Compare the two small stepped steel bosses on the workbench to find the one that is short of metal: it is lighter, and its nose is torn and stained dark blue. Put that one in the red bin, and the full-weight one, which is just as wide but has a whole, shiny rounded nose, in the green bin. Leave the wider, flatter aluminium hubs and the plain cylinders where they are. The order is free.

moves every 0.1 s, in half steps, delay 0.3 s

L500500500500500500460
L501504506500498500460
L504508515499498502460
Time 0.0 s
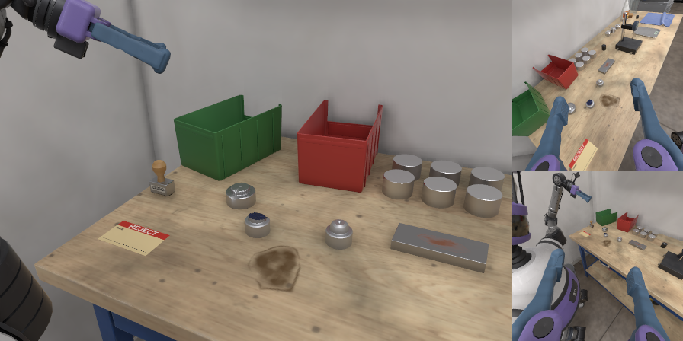C528 R523516249473536589595526518100e552569171 L465531398585550516525488404100e377571378

L506518532500494503500
L511530553501490506500
L514538568500486507460
L516546582500484507472
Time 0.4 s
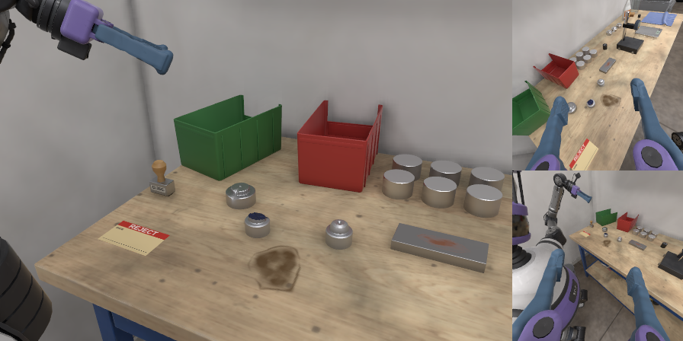C528 R523516249473536589595526518100e552569171 L466533401584551517526488404100e377571377

L519550589500484507500
L517550590500482507500e512494511
L517550590500482507500
L519550589500482507500
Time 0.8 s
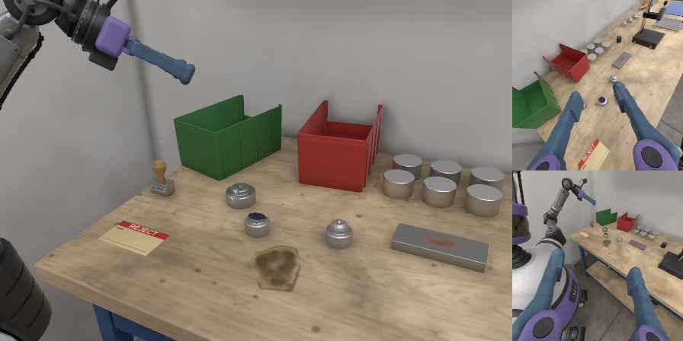C528 R523516249473536589595526518100e552569171 L469540414580555524535489407050e377570377

L519550589498482509500
L519550589501482508500
L519550592501482508500
L517550590500482507500e537496530
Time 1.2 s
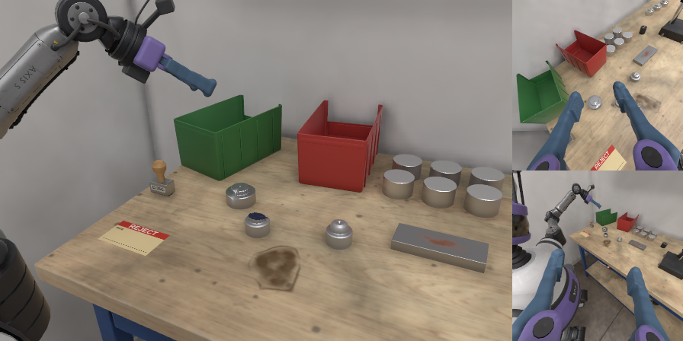C528 R523516249473536589595526518100e552569171 L473553436572560534549491413051e380568380

L519550589500482507500
L519548589501482508500
L519548589501482508500
L519550589500482507500
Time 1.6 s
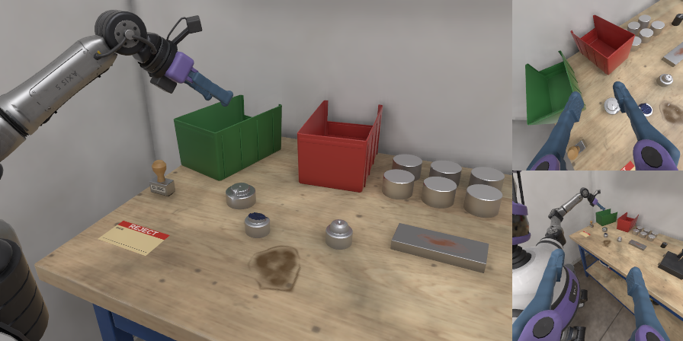C528 R523516249473536589595526518100e552569171 L477564456563565542560494420051e387565386

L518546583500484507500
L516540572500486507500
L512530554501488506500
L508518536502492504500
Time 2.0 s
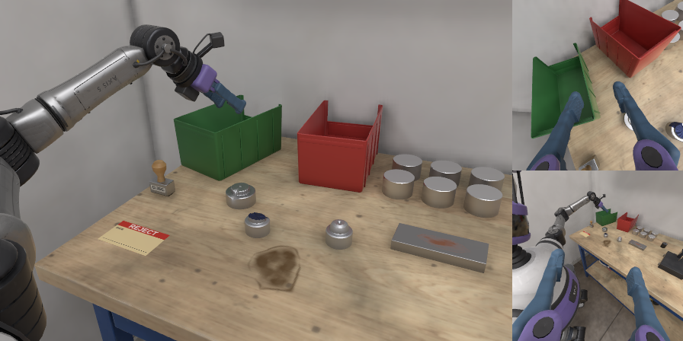C528 R523516249473536589595526518100e552569171 L481575476553569549570497428051e398563392

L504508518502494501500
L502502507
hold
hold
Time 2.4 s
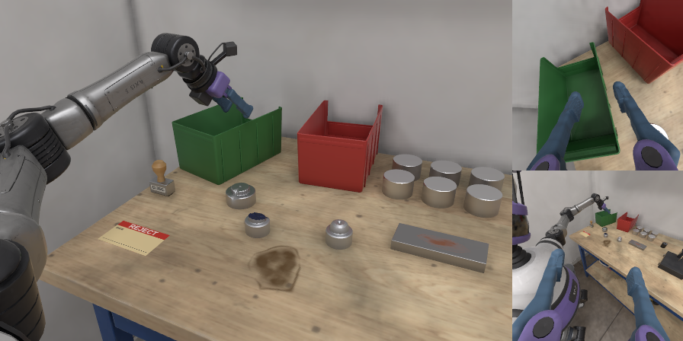C528 R523516249473536589595526518100e552569171 L483581486547571552574500433051e409564397

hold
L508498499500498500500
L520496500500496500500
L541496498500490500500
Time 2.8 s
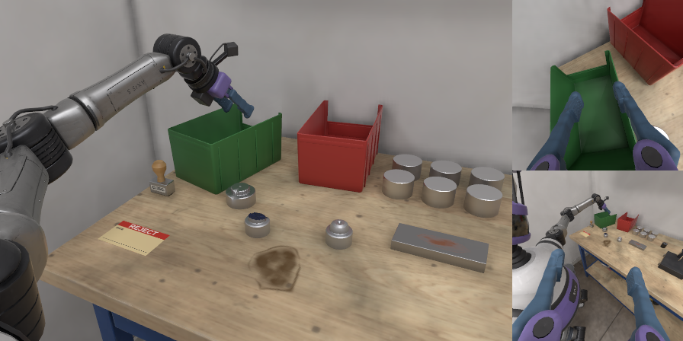C528 R523516249473536589595526518100e552569171 L483581487546571553575500434051e409564397

L558498499500484500500
L577498497500482500500
L587500497500478500500
L592500497500476500500
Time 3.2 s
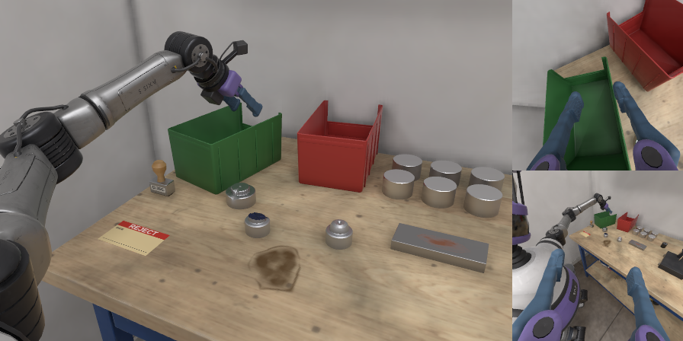C528 R523516249473536589595526518100e552569171 L490580486544571556579500438051e413564398

L592500497502476501500
L581500495503478500500
L565502496501482498500
Re500498500 L544502498500488500500e552490494
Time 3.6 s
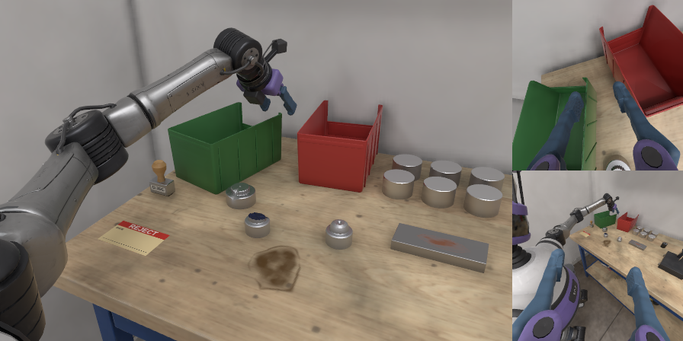C528 R523516249473536589595526518100e552569171 L509580486534571562588500452051e430565401

L527504498502494501500
L513502500
hold
hold
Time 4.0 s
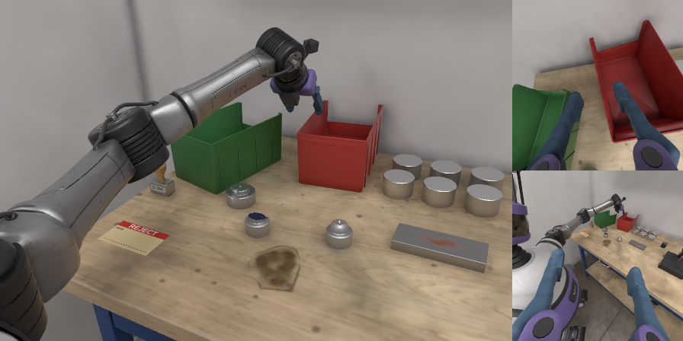C528 R523516249473536589595526518100e552569171 L521581485526571565593500463051e447564400

hold
L498510499
L499522502
L499540502
L500550500
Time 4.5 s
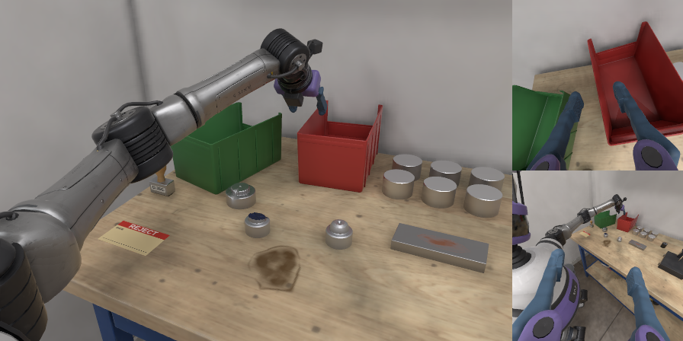C528 R523516249473536589595526518100e552569171 L523581485526570566593500463051e448563400

L500548500
L497540500500498500500
L498528499
L500518500
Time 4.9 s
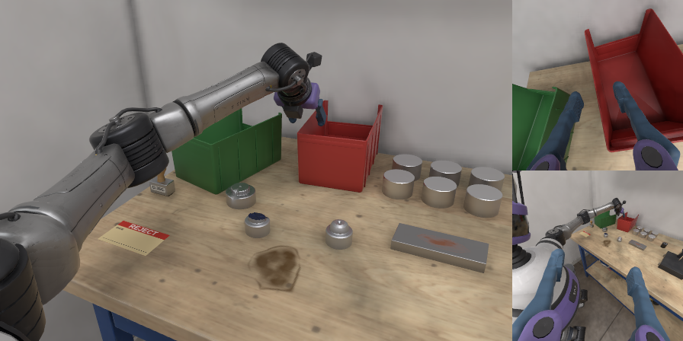C528 R523516249473536589595526518100e552569171 L522589485526570566593500463051e446566400

hold
hold
hold
L501500498498500499460
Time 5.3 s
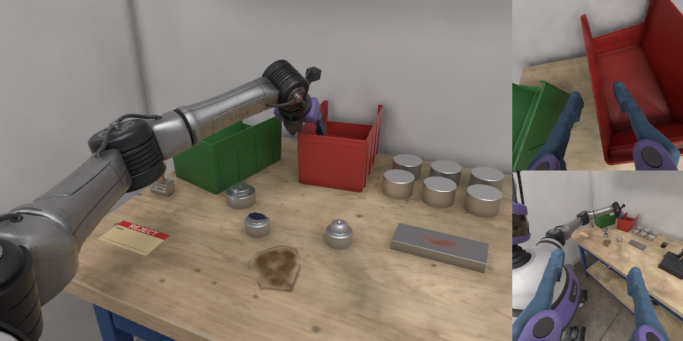C528 R523516249473536589595526518100e552569171 L522595485526570566593500464051e445568400

L500500500498500499460
L500500500500500500460
L500500500502500501460
L500500500500500500471
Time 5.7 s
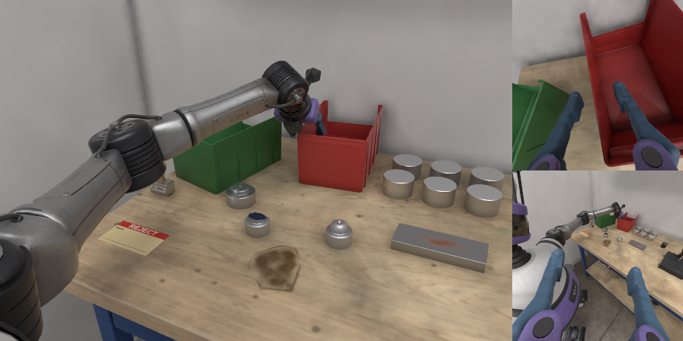C528 R523516249473536589595526518100e552569171 L522596485526571566593500464051e445568400

hold
hold
hold
hold
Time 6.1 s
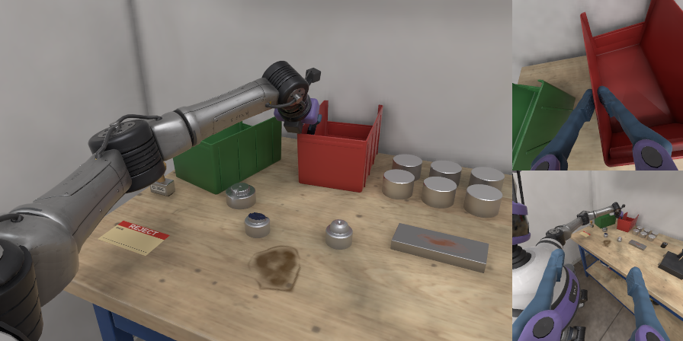C528 R523516249473536589595526518100e552569171 L522596485526571566593500464002e445568400

hold
L498500496
L496498492
L489498484
L482498474
L475498464
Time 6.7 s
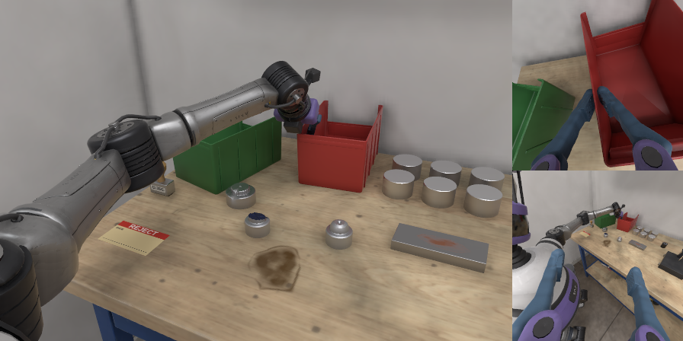C528 R523516249473536589595526518100e552569171 L522596485526571566593499464002e445568400

L471500456
L470500453
L474500458
L480500470
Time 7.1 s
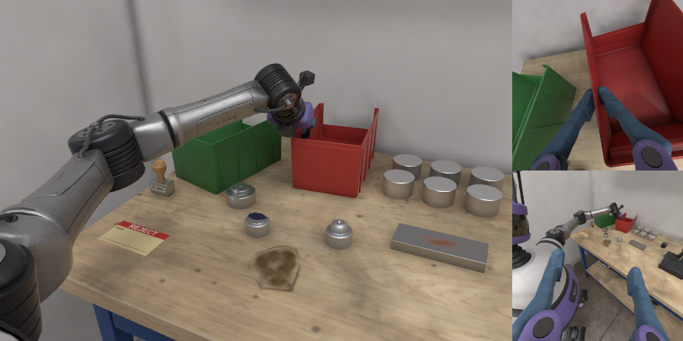C528 R523516249473536589595526518100e552569171 L518596480526571566593500464002e437568401

L487500480
L493500490
hold
hold
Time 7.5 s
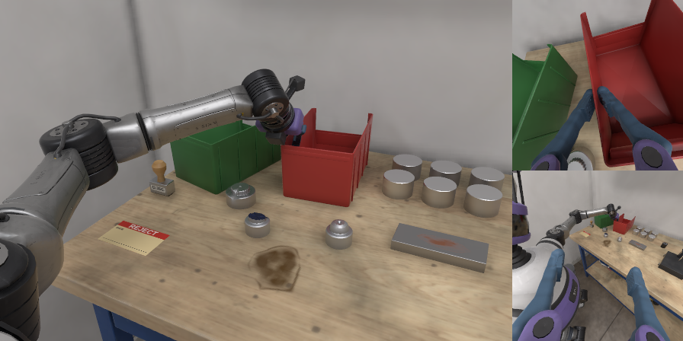C528 R523516249473536589595526518100e552569171 L513596471526571566593499464002e427567400

hold
L501498498500500503540
L501498498500500503540
L500500500500502500540
L500500500500502500535
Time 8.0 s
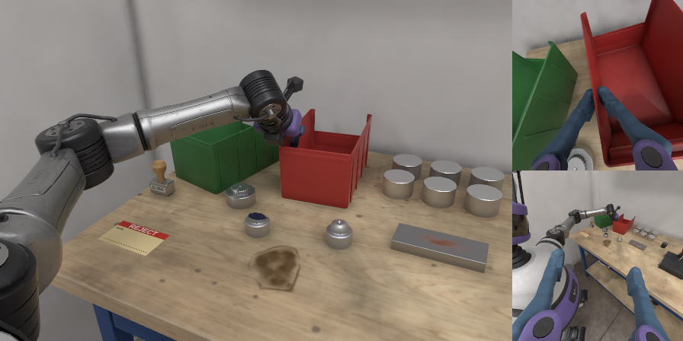C528 R523516249473536589595526518100e552569171 L512596470526571566593499464002e425567400

hold
hold
L498496499
L498488496
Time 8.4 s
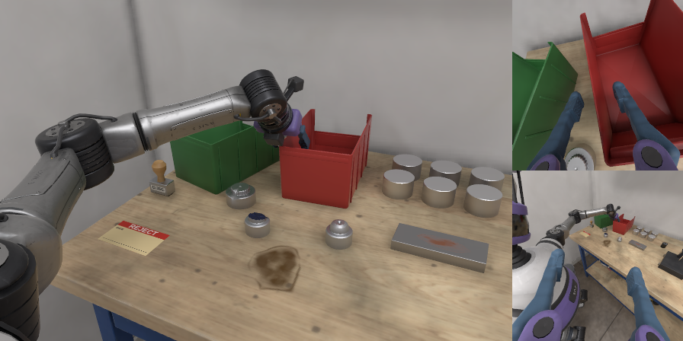C528 R523516249473536589595526518100e552569171 L512596469526571566593500463050e425567400

L497476490
L494460481497502500500
L485448466496504502500
L478444449496506502500
